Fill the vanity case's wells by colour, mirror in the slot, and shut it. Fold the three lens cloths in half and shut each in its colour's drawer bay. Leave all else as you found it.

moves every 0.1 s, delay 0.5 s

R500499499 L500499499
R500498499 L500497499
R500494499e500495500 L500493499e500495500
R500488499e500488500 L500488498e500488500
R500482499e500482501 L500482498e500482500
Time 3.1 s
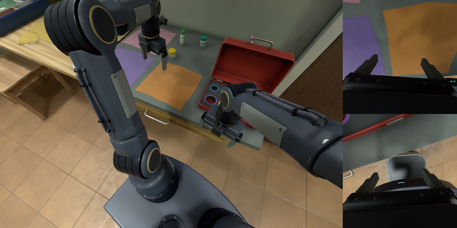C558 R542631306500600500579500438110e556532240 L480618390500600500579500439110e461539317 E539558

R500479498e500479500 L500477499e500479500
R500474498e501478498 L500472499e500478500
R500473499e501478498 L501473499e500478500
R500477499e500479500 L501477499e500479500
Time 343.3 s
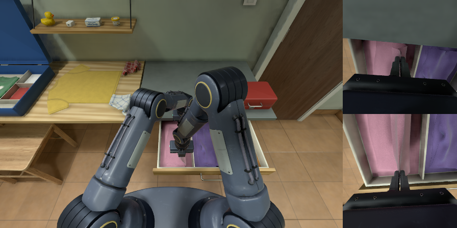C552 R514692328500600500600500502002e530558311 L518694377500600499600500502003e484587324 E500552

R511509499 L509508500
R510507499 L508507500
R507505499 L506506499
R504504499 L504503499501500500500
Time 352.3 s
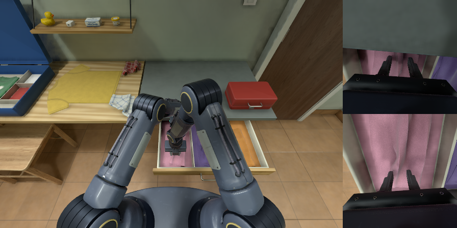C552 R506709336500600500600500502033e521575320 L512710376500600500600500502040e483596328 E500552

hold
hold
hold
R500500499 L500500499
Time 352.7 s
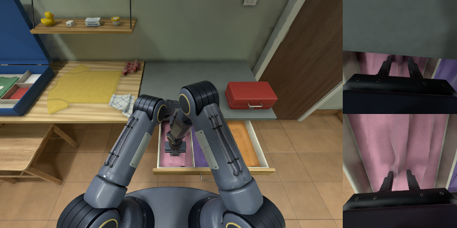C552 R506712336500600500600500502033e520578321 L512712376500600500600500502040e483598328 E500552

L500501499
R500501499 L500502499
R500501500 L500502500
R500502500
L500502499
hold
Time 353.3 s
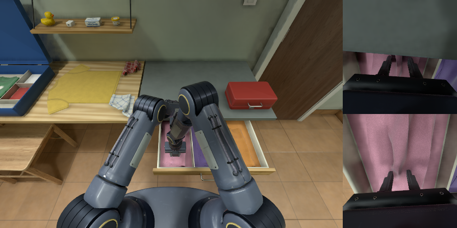C552 R505712336500600500600500502033e520578321 L512712376500600500600500502040e483598328 E500552

R500501499
hold
L500501499
hold
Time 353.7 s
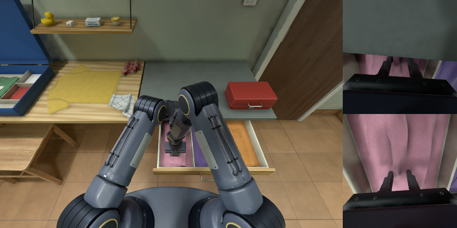C552 R505713336500600500600500502033e520578322 L512713376500600500600500502040e483599328 E500552

hold
R500500499
hold
R500501499
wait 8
R500500499500500500505 L499501498500500500505
R499500499 L498501498
R498501499500500500509 L497501499500500500511
R497501499 L496501499
R496501499501500500510 L496501499500500500516
R496500500 L497501499
R497500499500500500505 L497501499500500500506
R497501499 L496501498
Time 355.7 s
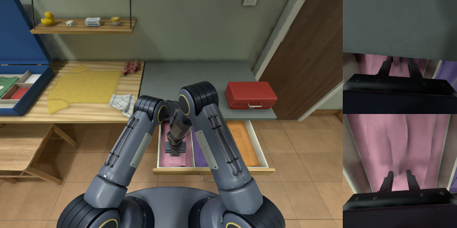C552 R505713336500600500600500502033e520578321 L512713376500600500600500502040e483598328 E500552

R497501499500500500505 L496501498500500501505
R497501499 L496501499
R497500499500500500505 L497501499500500500506
R497500499 L497501499
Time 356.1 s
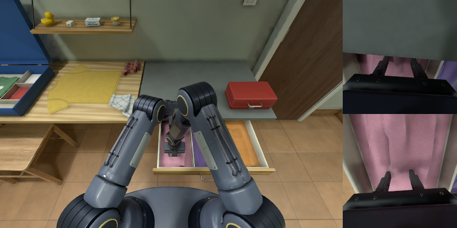C552 R504713336500600500600500502046e518578321 L511713376500600500600500502056e482598328 E500552

R497501499500500500505 L497501498500500500505
R497501499 L497501498
L497501498
R498501499
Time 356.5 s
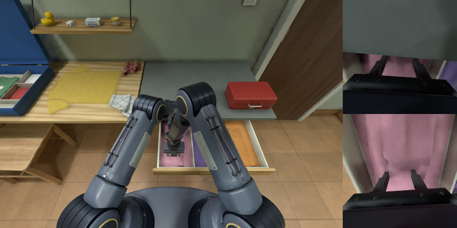C552 R503713336500600500600500502059e518578321 L509713376499600500600501502071e482598329 E500552

hold
hold
R500500499
hold
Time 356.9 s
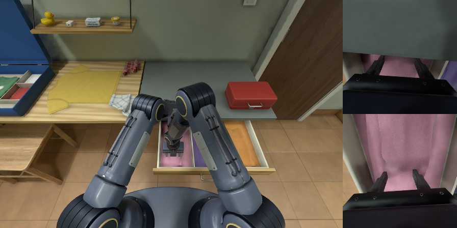C552 R502713336500600500600500501063e517578321 L509713376500600500600500502076e481597329 E500552

hold
R500493499 L499494498
R500485499 L499486498
R499475499 L500476499
R500470498 L501470499499501500500
R501467497 L500467499
R504468494 L498468498
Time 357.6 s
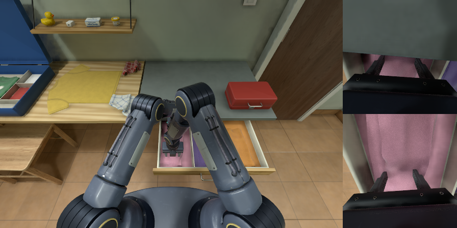C552 R502713336500600500600500501064e517578321 L508713376500600500600500502076e481597329 E500552

R505468492500500499500 L498467499
R505468492 L498466500
R505468491 L498467500
R505468490 L498468500
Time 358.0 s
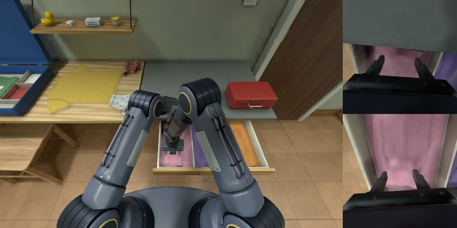C552 R502702335500600500600500502064e521568316 L508703376500600499600500501077e480588327 E500552

R505471490 L498471499
R505474491 L499474500
R504481493 L499480500
R503487495 L499486500
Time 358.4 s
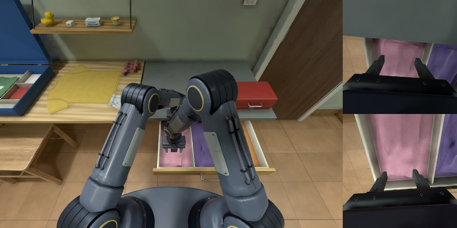C552 R504691333500600500600500502064e525560311 L508691376500600499600500501077e478581324 E500552

R502493497 L499493499
hold
hold
hold
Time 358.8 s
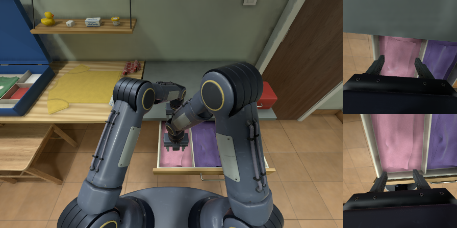C552 R506679330500600500600500502064e531551303 L507679376500600499600500501077e476574321 E500552

hold
B499499500
B496493500
B490482501
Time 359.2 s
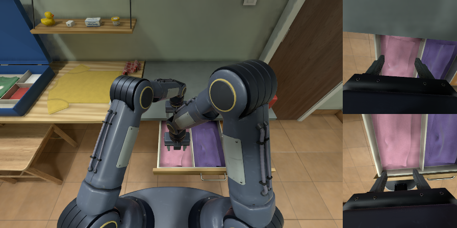C552 R507675328500600500600500502064e533548300 L507676376500600499600500501077e475572320 E500552

B483468501
B476456502
B472448502
B470446502
B471448501
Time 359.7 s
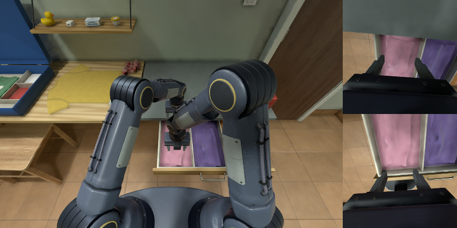C552 R507675328501600500600499502064e533548300 L507676376500600499600500501077e476572320 E500552

B473452501
B478460501
B484471501
B492485501
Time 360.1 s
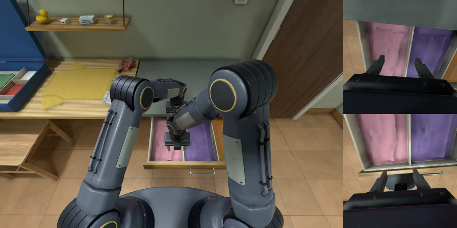C552 R507675328500600500600500502064e533548300 L507676376500600499600500501077e475572320 E500552

hold
R497500500
hold
hold
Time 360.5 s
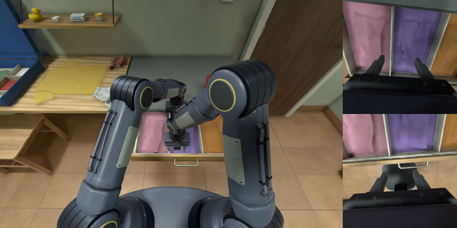C552 R506675329500600500600500502064e532548301 L506676376499600499600501501077e474572321 E500552

hold
hold
hold
R502503496 L491497496
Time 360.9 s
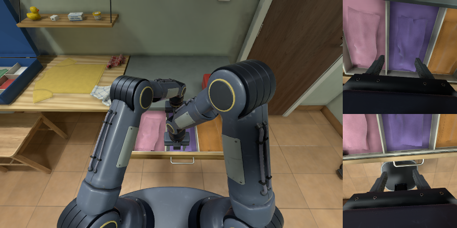C552 R507676329500600500600500502064e533548300 L506676376500600499600500501077e475572320 E500552

R504507493 L481494493500499500500
R506512489 L471490489500498500500
R508515488 L465489485500498500500
R509517487 L462487484500498500500
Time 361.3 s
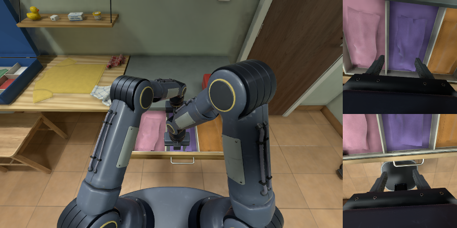C552 R507675329500600500600500502064e533548301 L507676376500600499600501501077e475572320 E500552

R508517488 L462487485500498500500
R508517488500501500500 L463486487500498500500
R509517488 L462487487500498500500
R508517489 L462488487500498500500
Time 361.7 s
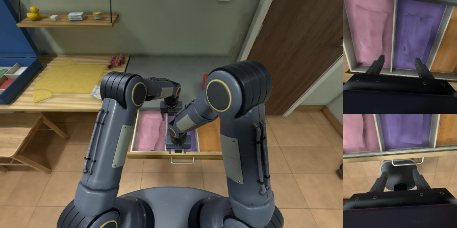C552 R509680325500600500600500501064e531550302 L496673372500600499600500503077e468565317 E500552

R506518490 L462489485500498500500
R505520491 L461488484500498500500
R505521492 L461488483500497500500
R504521494 L464488480500497500500
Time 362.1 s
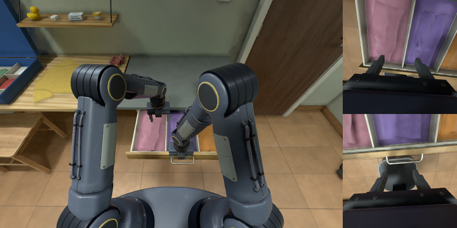C552 R513687320500600500600500501064e527553305 L481667366500600500600500506077e458556312 E500552

R503521495 L466489476500497501500
R502521497 L469489474500496501500
R502521498 L471489473499496500500
R502519499500500501500 L474489474499496500500
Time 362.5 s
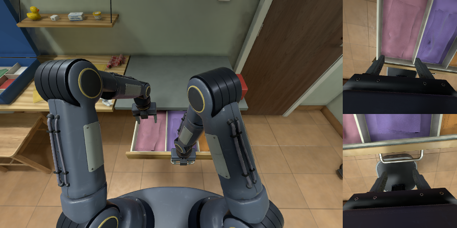C552 R515695318501600500600499501064e524558308 L467663361500600500600500509077e450552307 E500552

R502517499 L477490477500497500500
R502512499 L483493483500498501500
R502509499 L488495487
L494497493500499500500
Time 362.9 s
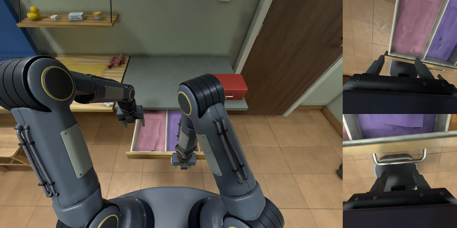C552 R516704316501600500600499501064e519566313 L453659351500600500599500514077e442545298 E500552

L498498497500499500500
hold
hold
R501500499
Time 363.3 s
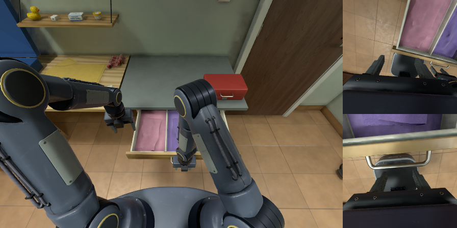C552 R517710316500600500600500501064e516573317 L444656343500600500598500517077e436541288 E500552

hold
hold
L501499499
hold
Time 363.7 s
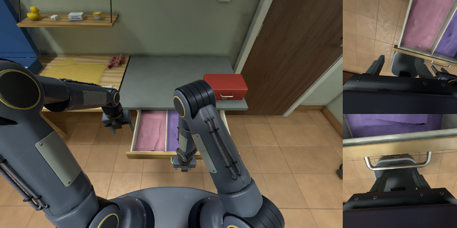C552 R517711316500600500600500501064e516574317 L443655342500600500598500518077e435540288 E500552

hold
R500499503501500500500
R500500506
R500500508501500500500
R501500509501500500500
R501499512502500500500
R501499516
R501499521503500500500
